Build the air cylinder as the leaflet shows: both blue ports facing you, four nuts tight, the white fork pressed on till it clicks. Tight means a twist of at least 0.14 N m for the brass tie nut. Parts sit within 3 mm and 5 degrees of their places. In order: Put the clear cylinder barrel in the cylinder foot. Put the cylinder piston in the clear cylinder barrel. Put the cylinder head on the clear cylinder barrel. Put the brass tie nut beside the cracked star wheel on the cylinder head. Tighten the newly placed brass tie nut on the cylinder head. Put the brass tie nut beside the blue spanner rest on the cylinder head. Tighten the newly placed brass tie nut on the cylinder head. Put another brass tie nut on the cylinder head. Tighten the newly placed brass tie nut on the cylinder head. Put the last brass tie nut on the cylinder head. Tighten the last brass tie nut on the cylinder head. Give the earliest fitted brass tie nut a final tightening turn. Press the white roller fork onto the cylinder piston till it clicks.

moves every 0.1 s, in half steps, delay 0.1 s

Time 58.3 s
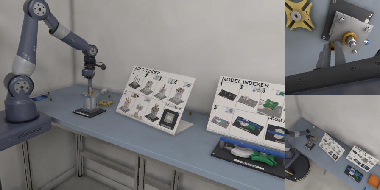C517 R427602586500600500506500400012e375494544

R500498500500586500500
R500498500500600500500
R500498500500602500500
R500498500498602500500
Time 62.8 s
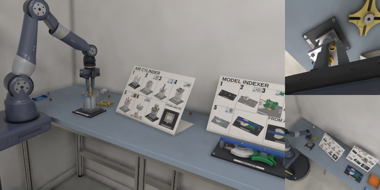C517 R427602586500600500561500579020e374493544

R500500498500392500500
R500498500500392500500
R498498500500392502500
R500500498500394502500
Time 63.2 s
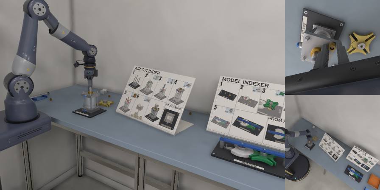C517 R427603586500600500494500600020e374493544

R500500498502392500500
R500500500502392500500
R500500500500392500500
R500500498500392500500
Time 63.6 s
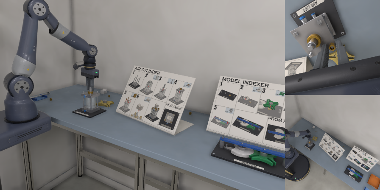C517 R427603586500600500417500556020e375494544

R500498498500392500500
R500498498500392500500
R498500500502392500500
R498500500502390500500
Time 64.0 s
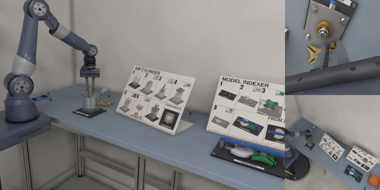C517 R427603586500600500403500478020e375494544

R500498498500392500500
R500498498500394500500
R500500500502394500500
R500500500502398500480
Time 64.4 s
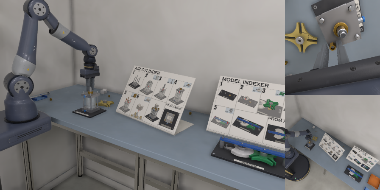C517 R427602586500600500450500413020e375494544

R500500498500436500500
R500500498500478500500
hold
hold
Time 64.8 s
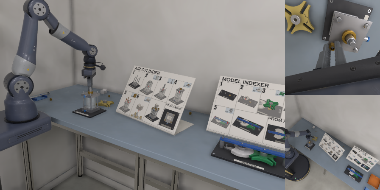C517 R427603586499600500497500400012e375494544

hold
hold
R500500500500544498500
R500500500500590498500
R500500500500608500500
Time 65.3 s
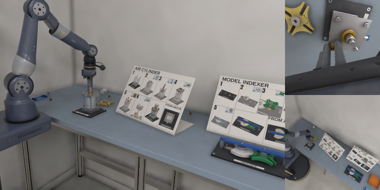C517 R427603586499600500493500400012e374493544

R500500500500606500500
R500500500500610500500
R500500500500608500500
R500500500498606500500
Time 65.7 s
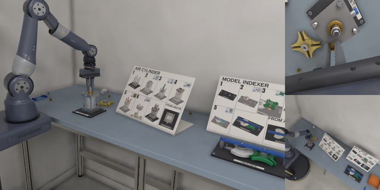C517 R427603586500600500416500445012e374493544

R500500500498606500500
R500500500500606500500
R500500500500608500500
R500500500500608500500
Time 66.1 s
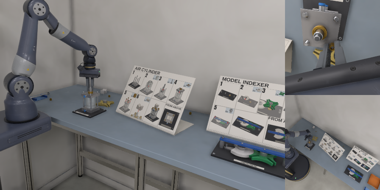C517 R427603586500600500403500523012e374493544

R500500500500606500500
R500500500500606500500
R500500500500608500500
R500500500500608500500
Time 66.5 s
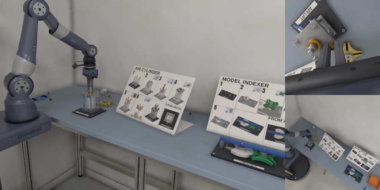C517 R427603586500600500451500587012e374494544

R500500500500608500500
R500500500500610500500
R500500500500606500500
R500500500500608500500
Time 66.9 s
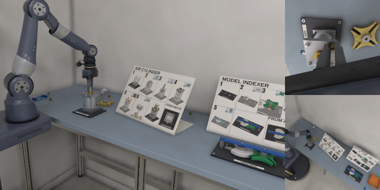C517 R427603586500600500520500598012e375494544

R500500500500610500500
R500500500500610500500
R500500500500608500500
R500500500500608500500
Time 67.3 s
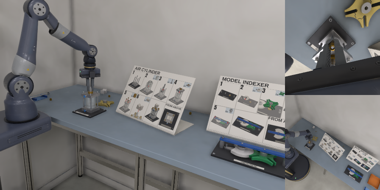C517 R427603586500600500586500551012e375494544

R500500500500608500500
R500500500500608500500
R500500500498600500510
R500500500498562500508
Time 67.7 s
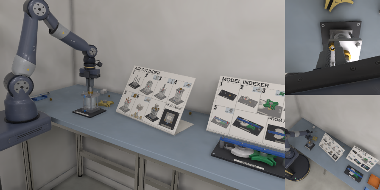C517 R427603586500600500596500472012e374493544

R500500500500520500500
hold
hold
hold
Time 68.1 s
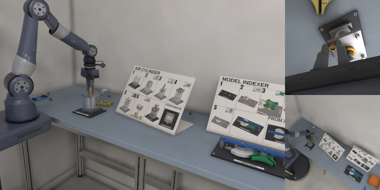C517 R427603586500600500578500438020e375494544

R500498500500454500500
R500498500500410500500
R500500500500396500500
R500500498500396500500
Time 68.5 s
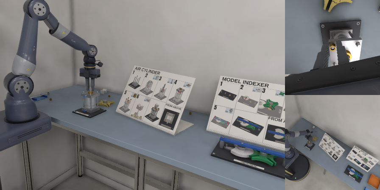C517 R427603586500600500597500477020e375494544

R500500498502396500500
R498500498502396500500
R500500500500394500500
R500498500500394500500
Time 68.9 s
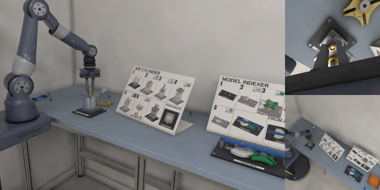C517 R427603586500600500589500545020e374493544

R500498500500396500500
R500500498500394500500
R500500498500394500500
R500500498500394502500
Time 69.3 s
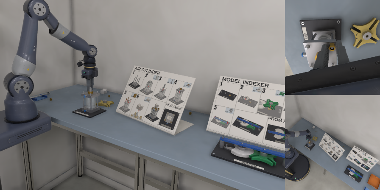C517 R427603586500600500529500596020e374494544

R500500500500396502500
R500500500502396500500
R498498498502394500500
R498498498500400500480
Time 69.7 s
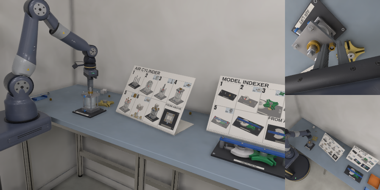C517 R427603586500600500442500582020e375494544

R500500500500438500500
R500500500500478500500
hold
hold
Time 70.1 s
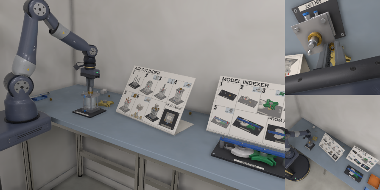C517 R427603586500600500416500554012e375494544

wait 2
R500500500500546500500
R500500500500590500500
R500500500500604500500
R500500500500606500500
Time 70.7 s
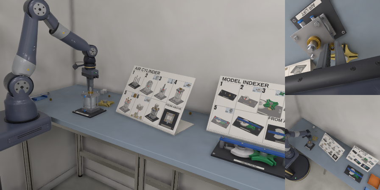C517 R427603586500600500431500572012e375494544

R500500500500604500500
R500500500500606500500
R500500500498606500500
R500500500498606500500
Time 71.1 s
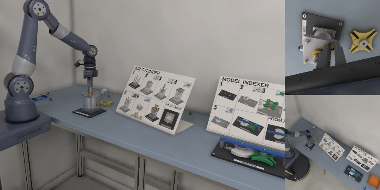C517 R427603586500600500505500600012e375494544

R500500500500606500500
R500500500500606500500
R500500500500606500500
R500500500500604500500
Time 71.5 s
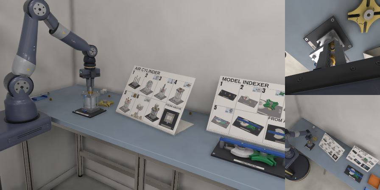C517 R427603586500600500582500557012e375494544

R500500500500608500500
R500500502500606500500
R500500502498604500500
R500500500498600500500
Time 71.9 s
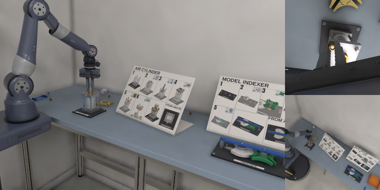C517 R427603586500600500600500491012e375494544

R500500500500562500500
R500500500500520500500
hold
hold
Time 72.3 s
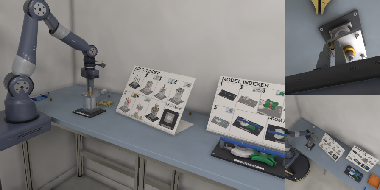C517 R427603586500600500578500438012e375494544

R500500500500500500510
R500500500500500500509
R500500500
hold
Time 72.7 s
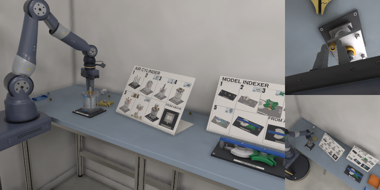C517 R427603586500600500578500438021e375494544

R498482500
R496454500500498500500
R473452511500478500511
R433478529502446500500
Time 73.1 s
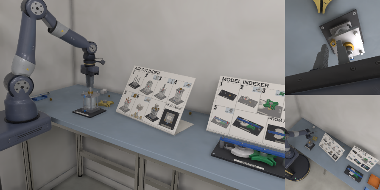C517 R426597587500600500580500440021e372493542

R405502541500422500500
R397516544500414500500
R393522546500414502500
R395524544502414502500
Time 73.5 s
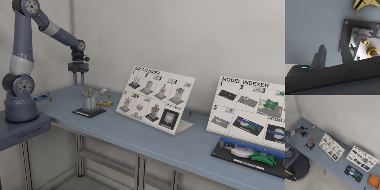C517 R405598596500600500600500494032e365491541

R395524544502414502500
R395524544502414502500
R393524546502412502500
R393526546500412502500
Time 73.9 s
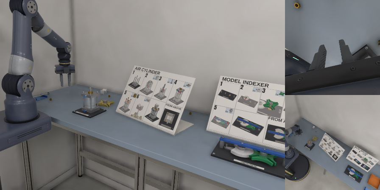C517 R385602605500600500587500549032e360491544

R397526546500416502500
R399526544502418502500
R414532536502430502500
R448540521502458502500
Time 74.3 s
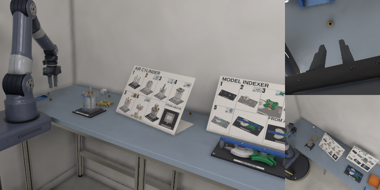C517 R360609616501600500533500594032e356493553

R477538512502480502500
R494524503
R500510498
R502502498500500500500
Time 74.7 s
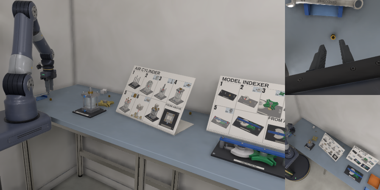C517 R355615618500600500519500598032e354496560

hold
hold
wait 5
R502522498
R504544500
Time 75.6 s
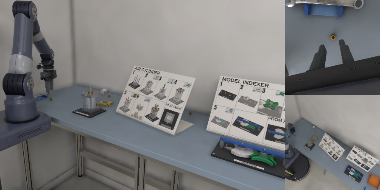C517 R355616618500600500519500598032e354496560

R502550502
R502548502
R502540500
R500530498
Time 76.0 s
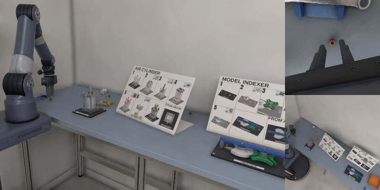C517 R355625619500600500519500598032e354500569

R500516498
R500504498
hold
R500498498500500500468
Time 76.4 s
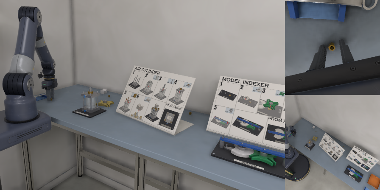C517 R355631619500600500519500598032e354502572

R502500498
hold
hold
R500500498
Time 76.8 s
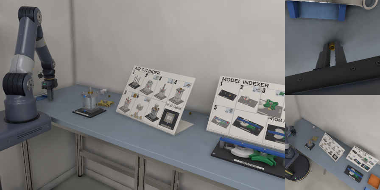C517 R355631619500600500519500598013e354502572

hold
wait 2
R502466498
R505428494500494500500
R522404484502472500500
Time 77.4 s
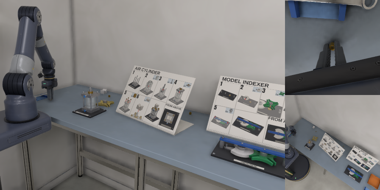C517 R355628619500600500519500598012e354500570

R541402472500446502500
R558420462500426502500
R567448456500414500500
R569466453500410498500
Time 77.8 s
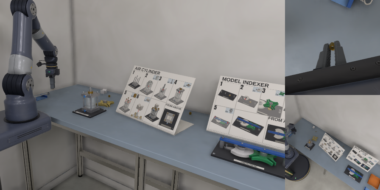C517 R363608613499600501482499598012e356493551

R571476451500408498500
R571480453498408498500
R571480453498406500500
R569480455500408500500
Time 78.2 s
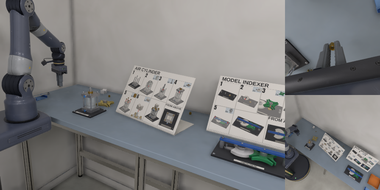C517 R378602603500600500423499564012e358490540

R571480453500408498500
R571480453500408498500
R571478451500406498500
R571478453500408498500
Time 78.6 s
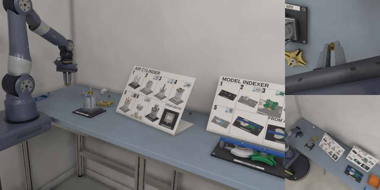C517 R392598594499600501400499508012e358490534

R571480453500408498500
R571480455500408500500
R569480455498408498500
R571480453500406498500
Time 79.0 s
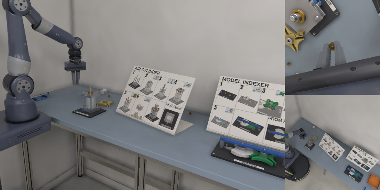C517 R407593584499600501419500441012e359490531

R569480453500408500500
R571484455500408498500
R569492457500412498500
R550516467500434498500
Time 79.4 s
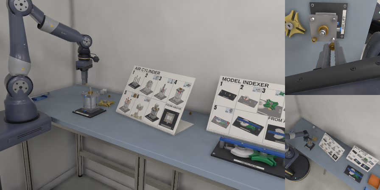C517 R424588572499600501486501401012e362490532

R530540479498458498500
R515534489498480498500
R504518496500494500500
hold
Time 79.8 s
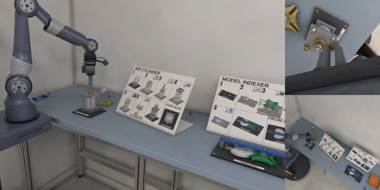C517 R432594567500600500521500402012e368491534

hold
hold
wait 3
R500500502
hold
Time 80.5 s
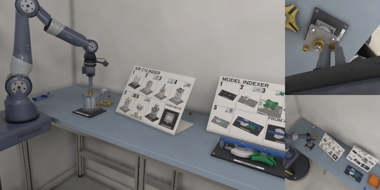C517 R432594567500600500521500402012e368491534

hold
hold
R498512498
R498526498
R500526498
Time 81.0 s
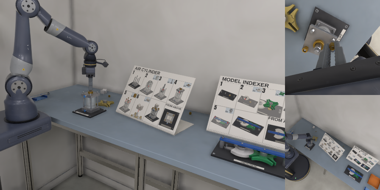C517 R431597567500600500521500402012e369491535

R500520498
R498518498
R500516500500506500500
R500510500500546500500
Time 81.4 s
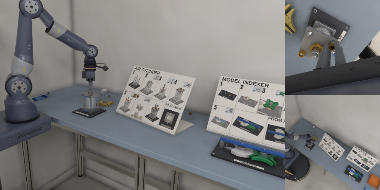C517 R431601567500600500521500402012e372492536

R500504500500586500500
R502504500500604500500
R502504500498610500500
R502504500498608500500
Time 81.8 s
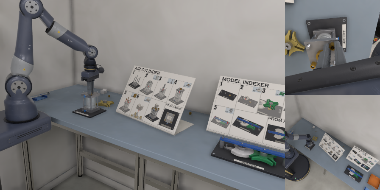C517 R431602567500600500467500405012e372492536

R502504500500608500500
R502504498500608500500
R500502498498608500500
R500502498498610500500
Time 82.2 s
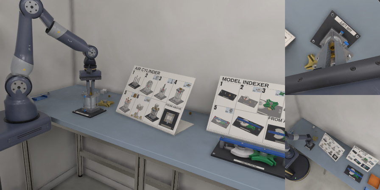C517 R431602567500600501405500469012e372492536

R500502498498610500500
R500502498498608500500
R500502498500610502500
R500502498500608502500
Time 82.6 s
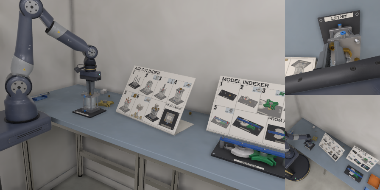C517 R431602567500600500409500540012e372492536

R500502498498610500500
R500502498498610500500
R498502498500608502500
R498502498500610502500
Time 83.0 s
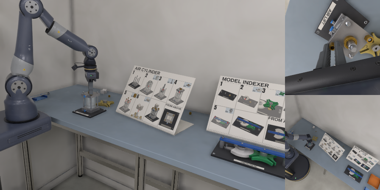C517 R431602567500600500468500595012e372492536

R498502498498608500500
R498502498498610500500
R498502500500608502500
R498502500500608502500
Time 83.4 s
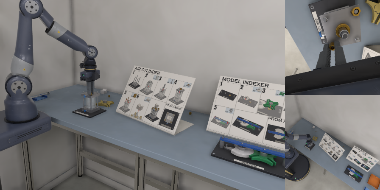C517 R431602567500600500556500583012e372492536

R498502500500610500500
R498502500500610500500
R498502500500608502500
R498502500500608502500
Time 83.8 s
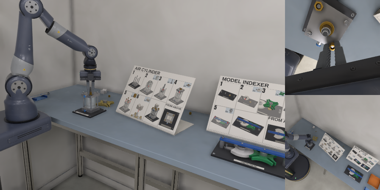C517 R431602567500600500599500514012e372492536

R500502500500608500500
R500502500500610500500
R500502500500602502510
R500502500500562502508
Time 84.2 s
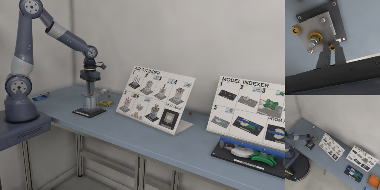C517 R431602567500600500578500437012e372492536

R500502500500522500500
hold
hold
hold
R500498500500456500500
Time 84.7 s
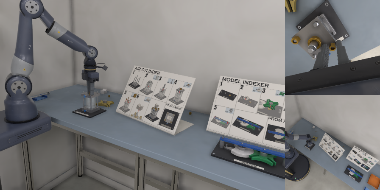C517 R431602567500600500565500424020e372492536

R500498500500410500500
R500500500500392500500
R500500500500392500500
R500500500500392500500
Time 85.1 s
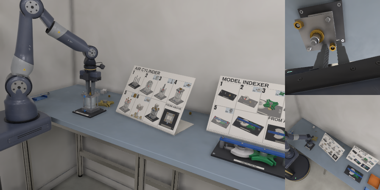C517 R431602567500600500595500469020e372492536

R500500498502394500500
R500500498502394500500
R500498500500392500500
R498498500500392500500
